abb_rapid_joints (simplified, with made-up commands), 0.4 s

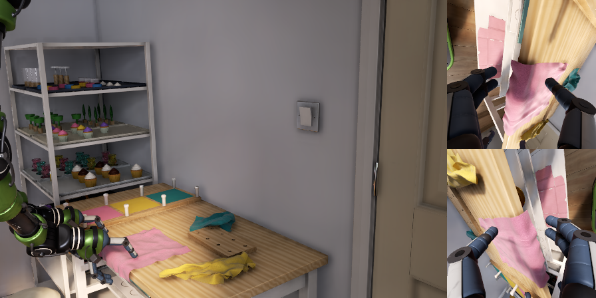R joints -50 -28 73 76 61 142, 319 -194 798, 63 -4 -78, -75 23 -62, 79, tips 0 -49 146, 12 47 147, -12 47 147. L joints -78 -10 62 -87 -77 -49, 322 9 799, 63 -1 -77, 77 10 63, 79, tips 0 49 145, 12 -48 146, -12 -47 146. Torso joints 802. Base. Camera -134 -1303 1383, 59 78 -21, 80 -60 -3
T_ROB_R: MoveAbsJ [-49.6,-28.4,73.4,76.2,61.1,142.3], v10, fine, tool0;
T_ROB_R: g_MoveTo 78.8;
T_ROB_R: Set_thumb [0.0,-48.5,145.6];
T_ROB_R: Set_index [11.5,47.4,146.8];
T_ROB_R: Set_middle [-11.5,47.4,146.7];
T_ROB_L: MoveAbsJ [-78.2,-9.6,61.6,-86.5,-76.7,-49.2], v10, fine, tool0;
T_ROB_L: g_MoveTo 79.3;
T_ROB_L: Set_thumb [0.0,48.8,145.4];
T_ROB_L: Set_index [11.5,-47.9,146.2];
T_ROB_L: Set_middle [-11.5,-47.4,146.4];
Set_torso [802.0];
Set_base [0.0,0.0,0.0];

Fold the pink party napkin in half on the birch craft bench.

T_ROB_R: MoveAbsJ [-51.2,-26.5,68.9,75.8,63.2,145.0], v50, fine, tool0;
T_ROB_R: g_MoveTo 79.4;
T_ROB_R: Set_thumb [0.0,-48.8,145.6];
T_ROB_R: Set_index [11.5,47.8,146.8];
T_ROB_R: Set_middle [-11.5,47.8,146.7];
T_ROB_L: MoveAbsJ [-78.4,-7.5,56.2,-87.5,-77.0,-45.5], v60, fine, tool0;
T_ROB_L: g_MoveTo 80.0;
T_ROB_L: Set_thumb [0.0,49.2,145.3];
T_ROB_L: Set_index [11.5,-47.9,146.1];
T_ROB_L: Set_middle [-11.5,-47.7,146.4];
Set_base [-0.1,0.0,0.0];
